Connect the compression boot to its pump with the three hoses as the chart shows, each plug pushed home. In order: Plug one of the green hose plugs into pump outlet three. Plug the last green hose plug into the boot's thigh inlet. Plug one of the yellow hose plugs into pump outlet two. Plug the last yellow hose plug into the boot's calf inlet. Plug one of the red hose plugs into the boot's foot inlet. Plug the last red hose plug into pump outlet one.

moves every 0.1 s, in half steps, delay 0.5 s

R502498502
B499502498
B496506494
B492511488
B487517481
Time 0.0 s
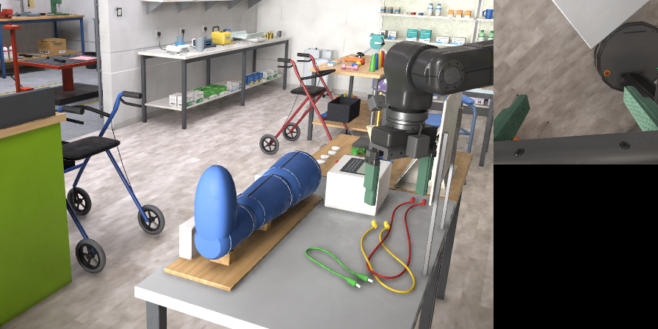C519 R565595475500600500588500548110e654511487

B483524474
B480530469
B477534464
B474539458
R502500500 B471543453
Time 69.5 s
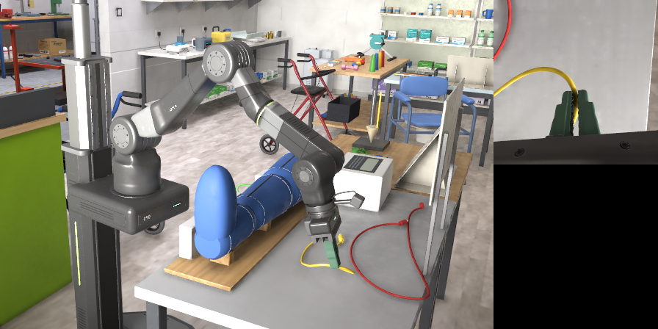C519 R553666530527596491468500405005e487558594

R497540490
R498526496
R498516498500500500525
R498506500
hold
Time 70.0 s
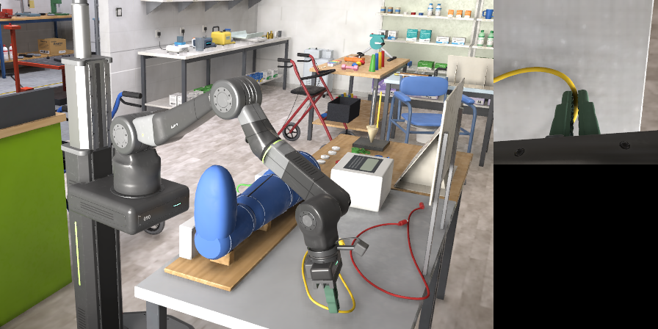C519 R552685518523597492468500405005e491576585

hold
hold
hold
hold
hold
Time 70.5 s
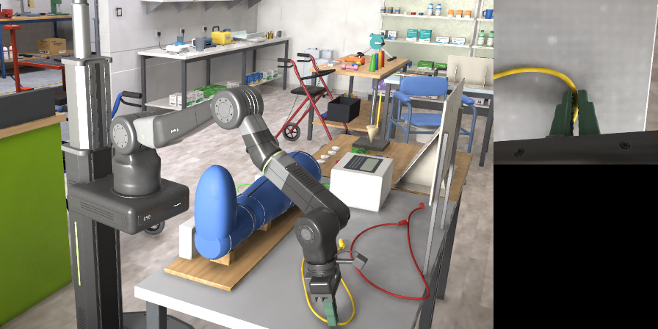C519 R552689517523597492468500405005e492580584

hold
R500486502500500500496
R500470502
R497446506500498500500
R496432516500492500506
R498440550500474502500
R500460585500456502500
R502476607500444502500
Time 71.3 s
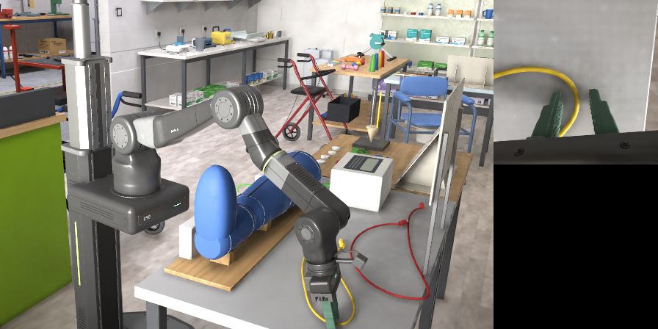C519 R552688518523597492468500405030e491578584

R501484613500438502500
R499490617500436504500
R497492618502436504500
R496492620502436504500
R497490618500436502500
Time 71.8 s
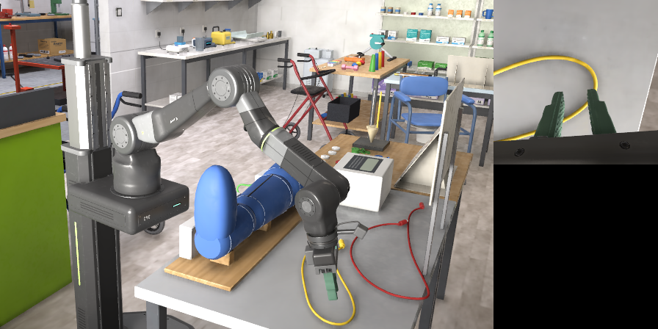C519 R552674531524597497491499400026e489563593

R497492616500436502500
R497494614500436502500
R497494618498436502500
R496492620498436502500
R496490620500436502500
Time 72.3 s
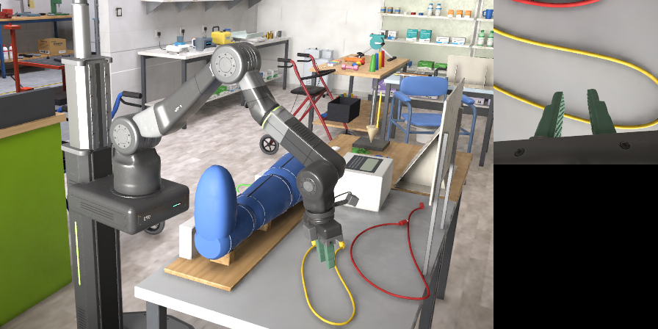C519 R552672563518598510550500413026e490552607

R499492615500438502500
R499506600498444500500
R497520580500454500500
R499526548500474500500
R500524520500490500500
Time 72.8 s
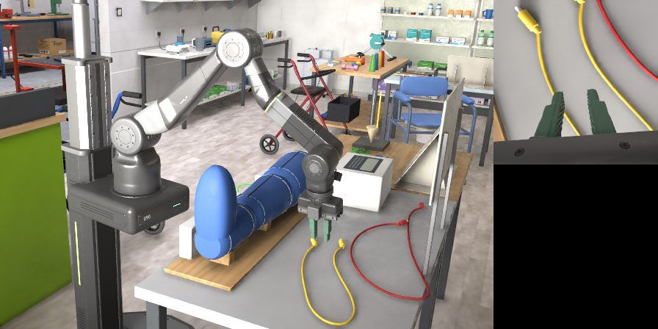C519 R552670595508598517591499458026e492546624

R497514506
hold
hold
hold
hold
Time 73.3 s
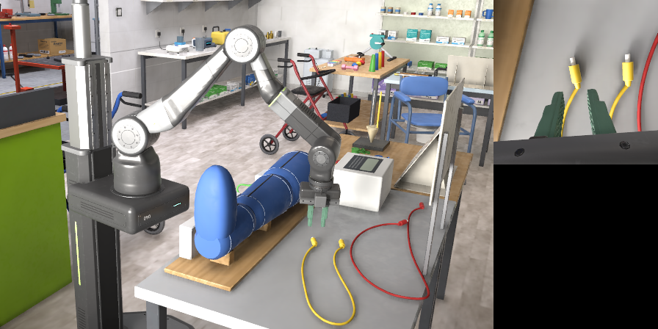C519 R552674617501598517600500497026e496547634

R498508502496496500500
R500518504490492499500
R499530506486490498500
R499538508484490498500
R497538506
R498532502496498500500
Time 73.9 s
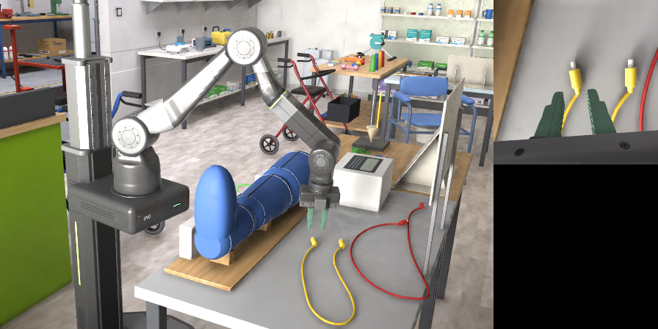C519 R552676617500599516600500499026e497548634

R498520500
R498512500
hold
hold
R498498500500500500474
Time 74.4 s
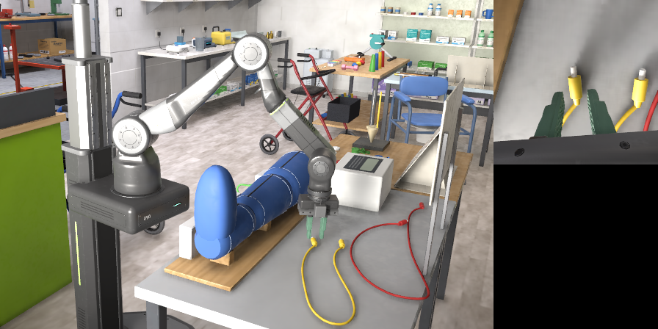C519 R552685618500600507600500505026e501552638

hold
hold
hold
hold
hold
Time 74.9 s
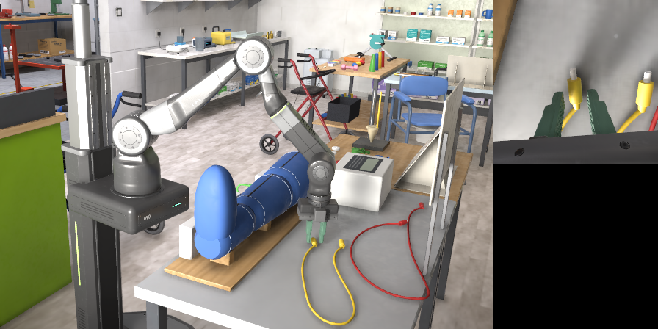C519 R552687618500600507600500505026e502554638

hold
hold
R496504502500500500528
hold
hold
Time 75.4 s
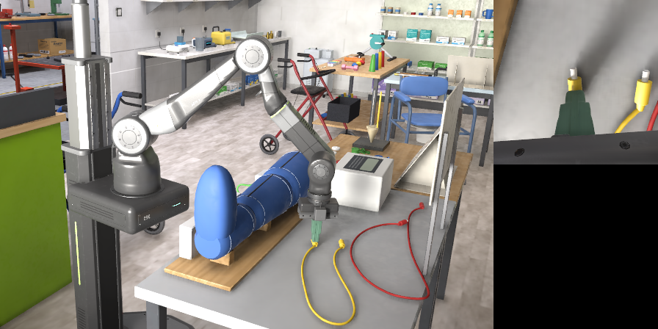C519 R553687618500600506600500505000e502554638

hold
hold
hold
hold
hold
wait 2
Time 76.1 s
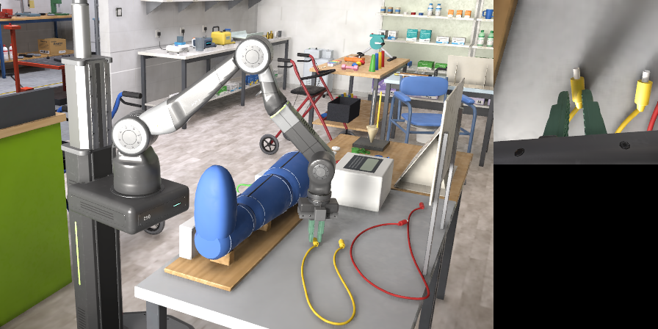C519 R552687618500600506600500505028e502554638

R500500502506502501500
R502502504512506501500
R502506504514508500500
R503508506514508500500
R502508504510504499500
R500506502
R498502502
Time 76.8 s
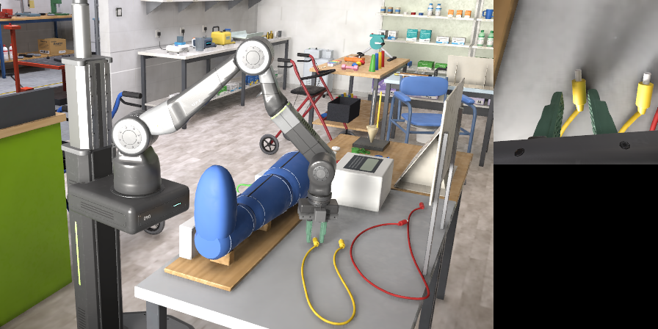C519 R553688619500599511600500503028e503555637

hold
hold
R498498498500500500472
hold
hold
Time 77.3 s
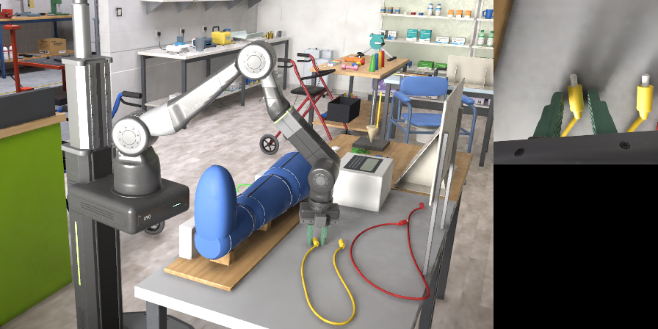C519 R553690620500598518600500500028e504557634

hold
hold
hold
hold
hold
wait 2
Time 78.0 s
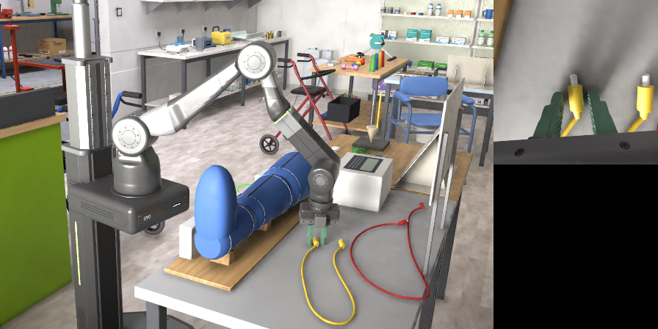C519 R553690620500598518600500500023e504557634

R498482504500502500500
R499462508500504500500
R499436512500508500500
R498416514500512500500
R500404520500514500500
R503402528500516500500
R505402541500522500500
R508406553502526500500
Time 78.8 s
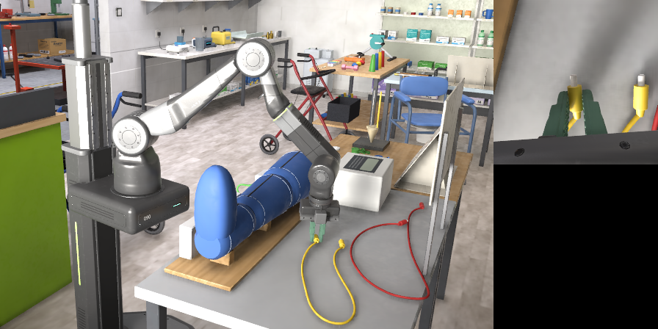C519 R554685621501598518600500498014e500552636

R510414568502532500500
R513420578500540500500
R514426590500544500500
R513434598500548500500
R514444604502552500500
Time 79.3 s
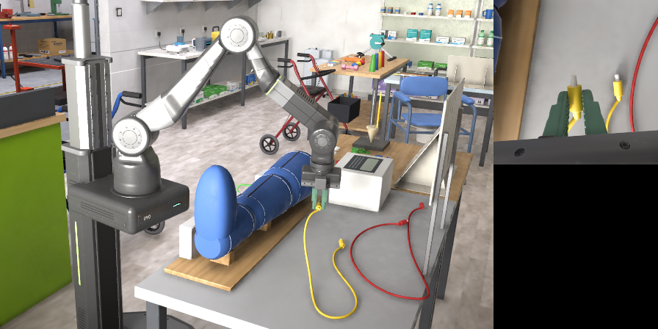C519 R555659629504598517598499480014e487536643

R516452608502552500500
R517464615500554500500
R517476619500556500500
R515492618502556500500
R515502618502554498500
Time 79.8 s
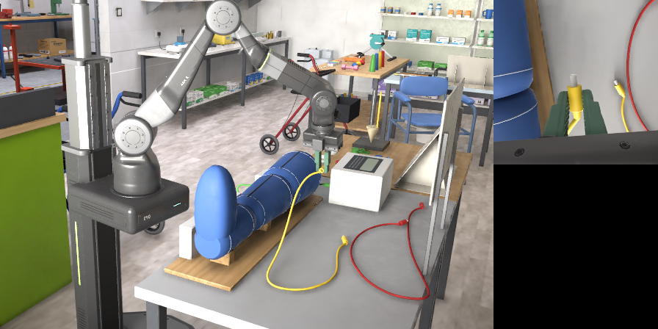C519 R559639653510598514582499443014e476528656

R515506620500554498500
R512504622500556500500
R511506620502556500500
R509508618502554498500
R511520612502554498500
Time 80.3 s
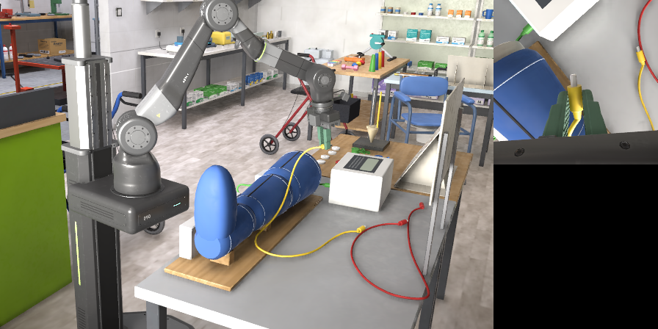C519 R565633685516599507544500410014e475530672

R513536602500550500500
R513560580500542500500
R514580556502532498500
R511594531502520498500
R507598513502512500500
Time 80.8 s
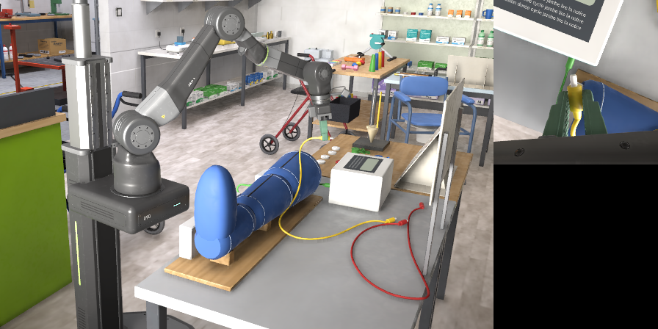C519 R569635718518598498493499400015e480541691

R506594503502508500500
R506586497
R507574495500502498500
R507562493
R505544494
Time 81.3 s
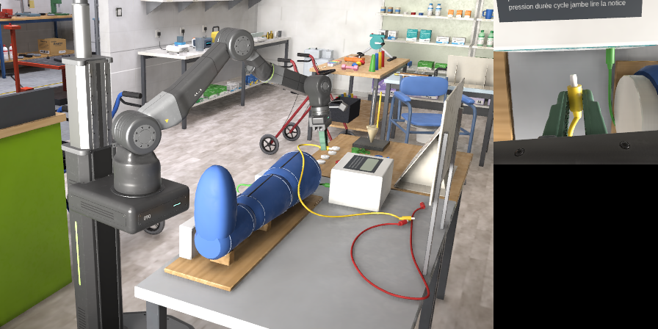C519 R572655735516598493463499407015e488558704

R500526498
R498510500
hold
hold
hold
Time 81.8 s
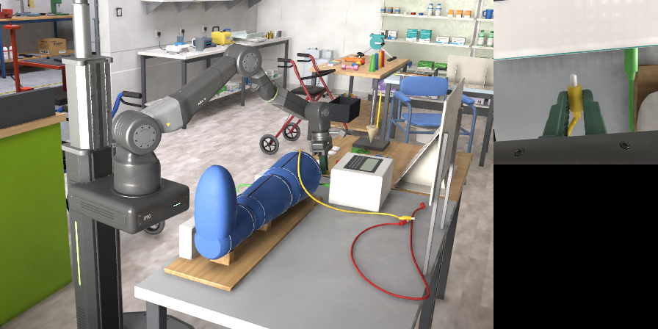C519 R574677734516598493460500408014e494570707

hold
R500498498
hold
R498498498
hold
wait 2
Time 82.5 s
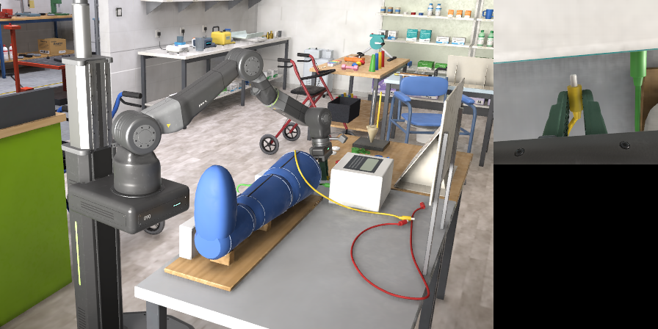C519 R575679734516598493460500408014e494570707

R504498496
R511500495
R515500494
R517498492
R517498490
R517500492
R515500492
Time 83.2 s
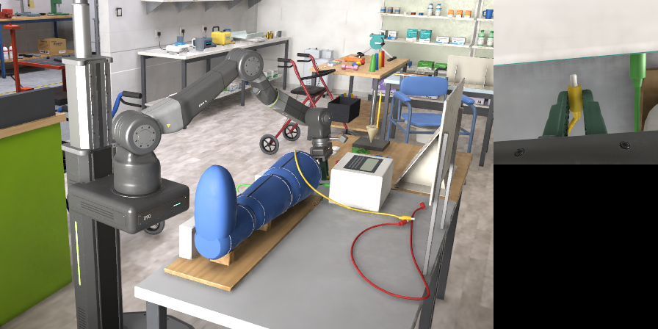C519 R576679734516598493460500408014e495571707

R515500492
R515500492
R515500492
R513500493
hold
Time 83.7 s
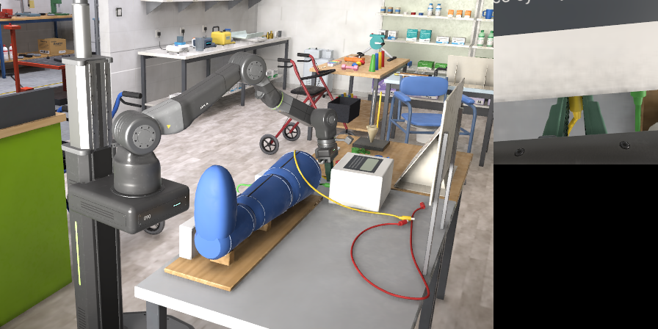C519 R580679732516598493460500408014e497574706

R502500498
R498500500
R496500500
R494500501500500500515
R494500499500500500511
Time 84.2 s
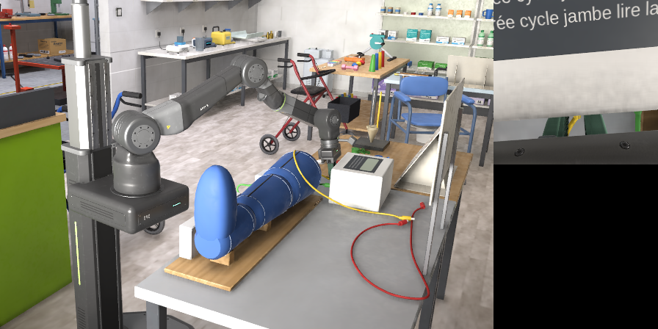C519 R582679731515599493460500408014e498576705

hold
hold
hold
R498496500
hold
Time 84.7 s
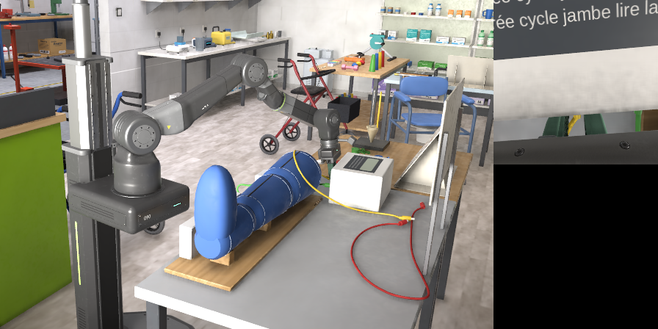C519 R582680731516598493460500408019e498575705

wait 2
R494484501
R489468505
R483444506
R479426506
R486402500
